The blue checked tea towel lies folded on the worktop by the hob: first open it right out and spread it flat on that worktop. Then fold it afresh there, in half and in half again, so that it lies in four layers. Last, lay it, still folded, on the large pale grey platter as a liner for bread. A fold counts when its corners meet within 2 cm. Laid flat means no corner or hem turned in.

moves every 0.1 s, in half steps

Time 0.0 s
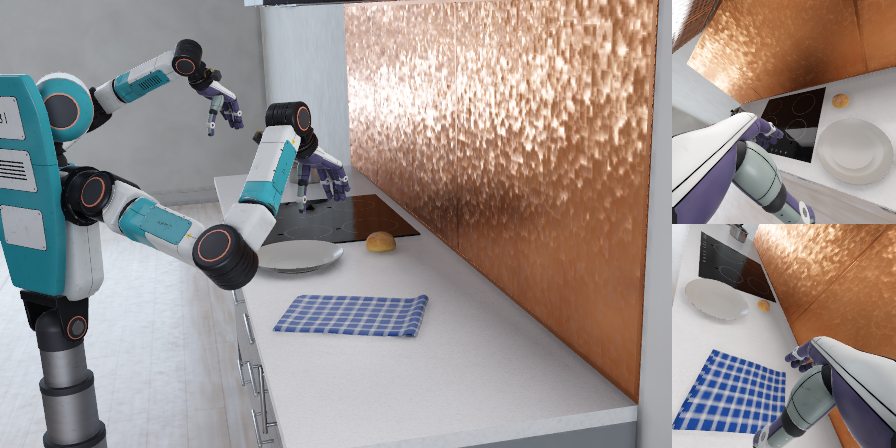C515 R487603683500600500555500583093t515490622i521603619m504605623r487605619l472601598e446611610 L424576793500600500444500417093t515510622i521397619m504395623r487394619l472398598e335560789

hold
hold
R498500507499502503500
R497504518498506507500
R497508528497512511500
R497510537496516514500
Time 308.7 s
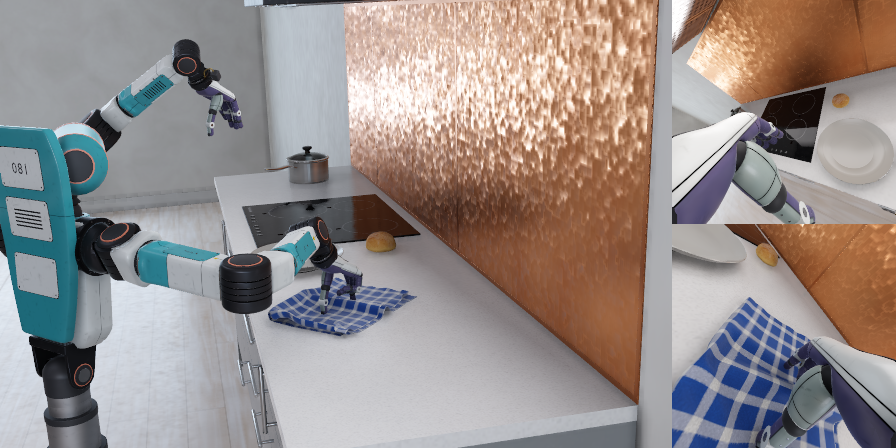C515 R496674713498600499573502568057t512492622i517591621m506536587r491531578l482532570e453627618 L424576793500600500444500417093t515510622i521397619m504395623r487394619l472398598e342574781

R499508498498538501500t505501501i499500500
R500508500498538501500t505501500i499501499
R499508498498538501500t505501500
R499506498498536501500t504500500i499502500
R499506498500532500500i499501500
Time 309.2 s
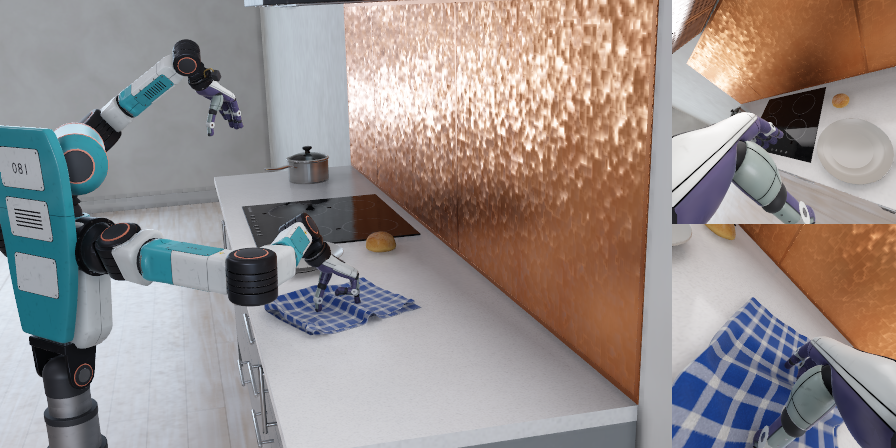C515 R496674713497600500593503537059t515490622i516593621m506536587r491531578l482532570e456624622 L424576793500600500444500417093t515510622i521397619m504395623r487394619l472398598e342574781

R499506498500528500500i499500500
R499506498498522501500
hold
R499506498 L502500499
R500506500 L501500502
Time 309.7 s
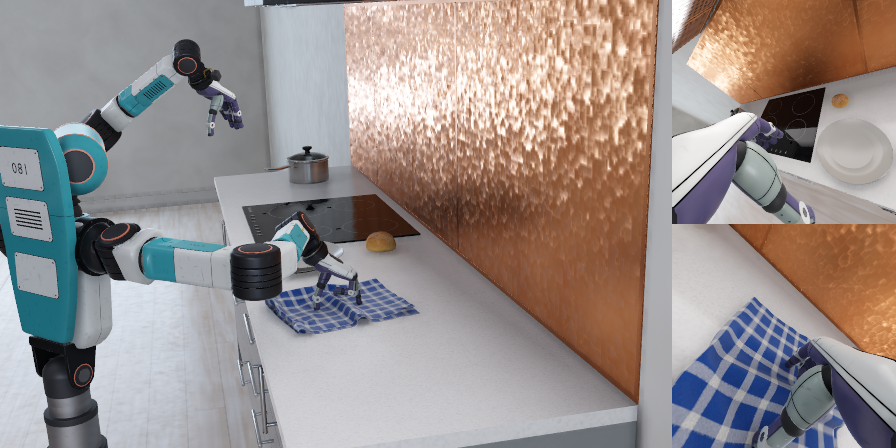C515 R496674712498600500597502523060t516490622i516594621m506536587r491531578l482532570e458623625 L424576793500600500444500417093t515510622i521397619m504395623r487394619l472398598e342574781

hold
R500506500501502502500t502501500
Rt501501500
L500500500
R499492496
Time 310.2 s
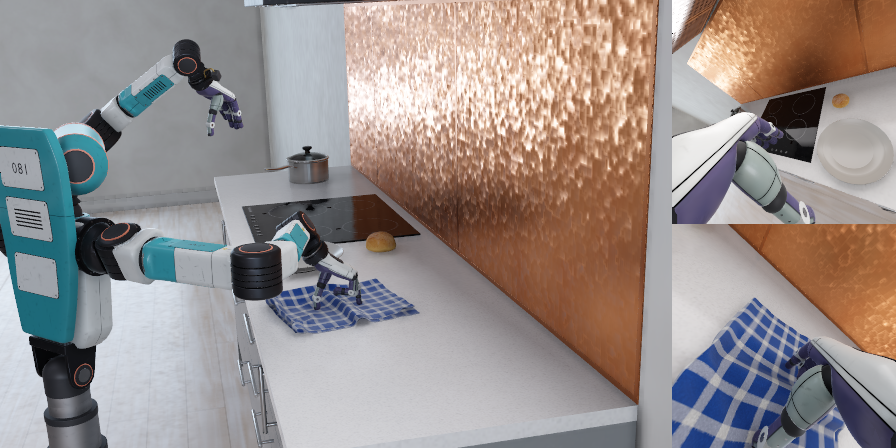C515 R496674713497600500597503523060t516490622i515593621m506536587r491531578l482532570e458623625 L424576793500600500444500417093t515510622i521397619m504395623r487394619l472398598e342574781

R499472496t500503501i501493502
R500454500500498500500t499506500i500483502
R499446504500494500500t499509500i500487502
R499460509496484501500t499510500
R499480517496472501500t500510500
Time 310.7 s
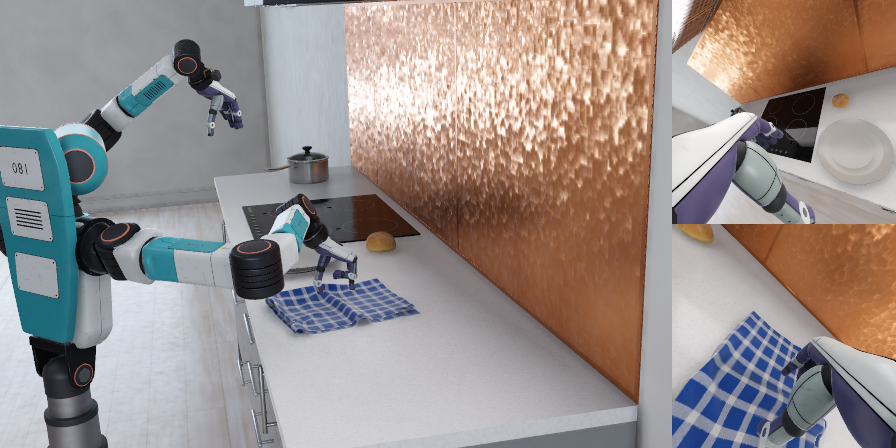C515 R496664714497600499596504528043t515499622i515579623m506536587r491531578l482532570e458622625 L424576793500600500444500417093t515510622i521397619m504395623r487394619l472398598e342574781

R500492519496466501500t500510500
R498496520494464502500t500511500i500501500
R496496520495464504500t500511500
R497496522497464503500t500506500
R499496521496464501500t500501500
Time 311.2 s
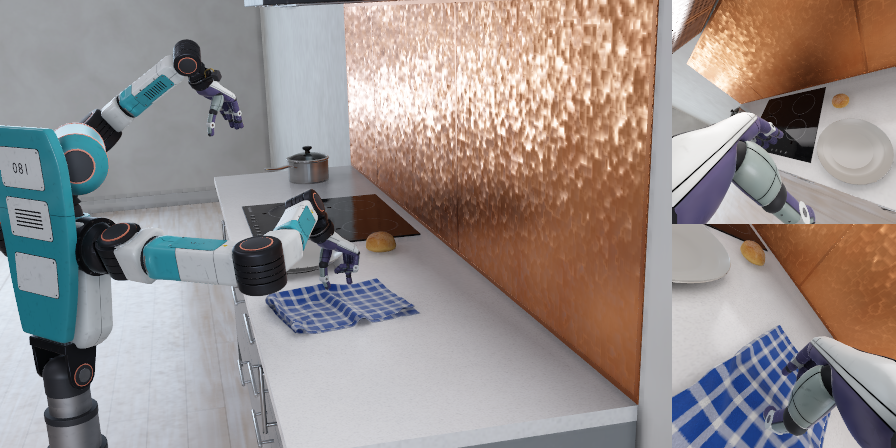C515 R496662720496600493579508561028t515515622i515579623m506536587r491531578l482532570e459621627 L424576793500600500444500417093t515510622i521397619m504395623r487394619l472398598e342574781

R498496520496464501500t500501500i500505500
R496496520497464503500t500505499i500497500r500500499
R496496520497464503500t500499500i500504500
R498496520497466503500t499500500i499500500
R498496520494466502500i500499500
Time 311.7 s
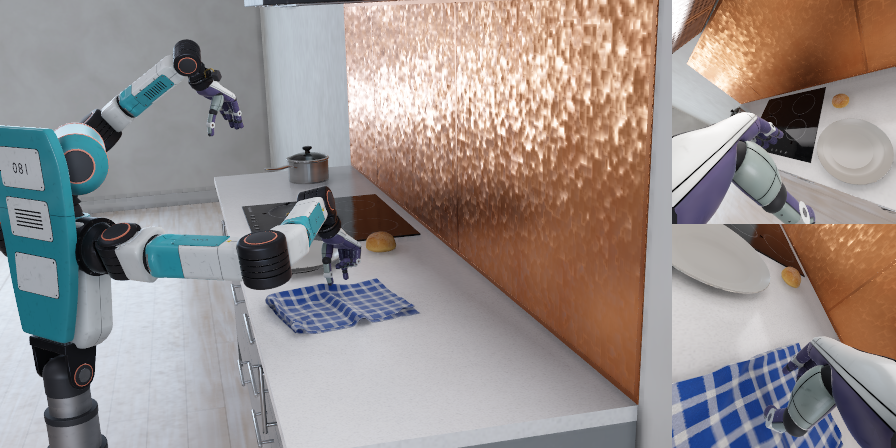C515 R495662725497599487553513584028t515516622i515582623m506536587r491531578l482532570e461619631 L424576793500600500444500417093t515510622i521397619m504395623r487394619l472398598e342574781

R496496520494464502500t500501500i500498500
R496496520497464503500e509484522 Le498500501
R496496520497464503500t500502500
R498494520496464501500t501514497i501488499m500499497r500499497l501500498
R495498518494464502500t500499500i499500500m500500501r499500500l500500501 L497498499
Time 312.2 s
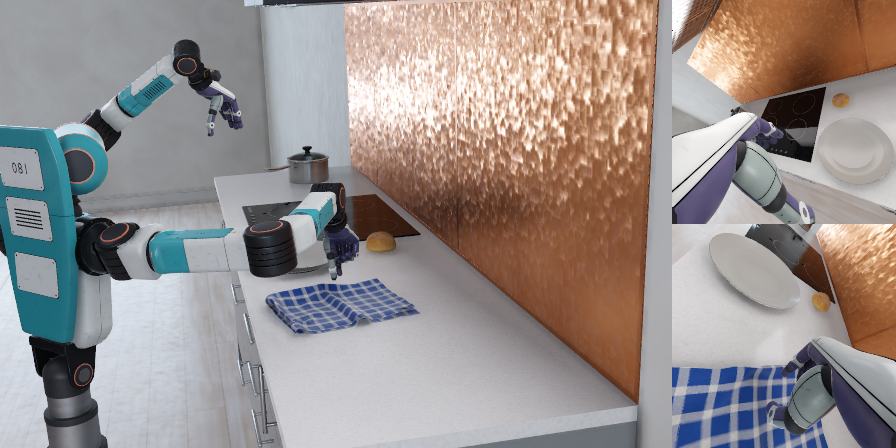C515 R494661731500598482521517596016t515524621i516574623m506536585r491531577l482532569e464616638 L424576793500600500445500417093t515510622i521397619m504395623r487394619l472398598e341574781

R496496520494464502500t500496501i500502500m500500501r500500501 L500498500
R498498520497466503500i499505500r500500501 L502500499
R498496520497466503500t500497500i500501500
R498496520494464502500 L499498498
R496496520494464502500
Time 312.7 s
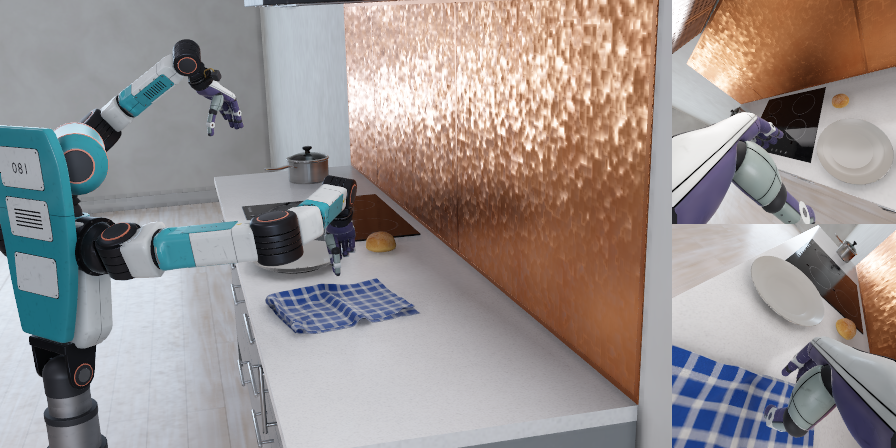C515 R494660736504598478487522597026t515516622i515579623m506536587r491531579l482532570e466613648 L424576793500600500444500417093t515510622i521397619m504395623r487394619l472398598e342574781

R494496521497464503500
R494496521497464503500e505488541
R496496514496476501500e504490532
R500498506498490501500e500492513
R499500498500498500500
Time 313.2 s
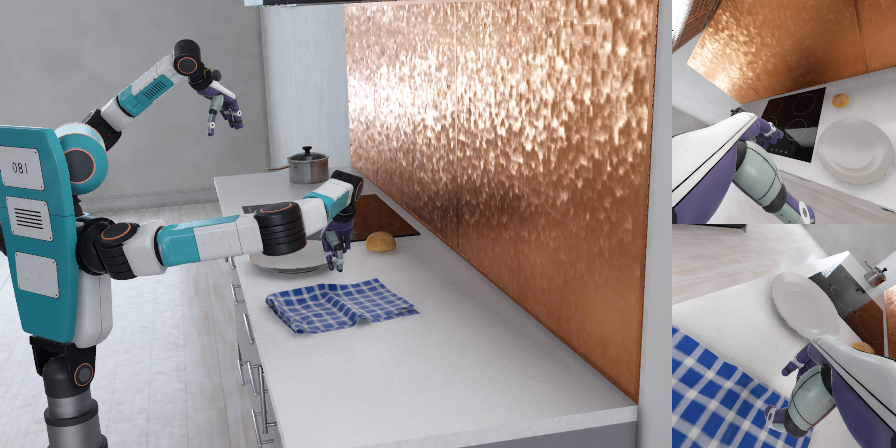C515 R494660740507597477466524591026t515516622i515579623m506536587r491531579l482532571e468611657 L424576793500600500444500417093t515510622i521397619m504395623r487394619l472398598e342574781

hold
Rt500501500i500503500
R487512492495498497500i500500499
R470528478490492495500t500504500i500499500r500500499
R470536478491492497500t500499500i500502500
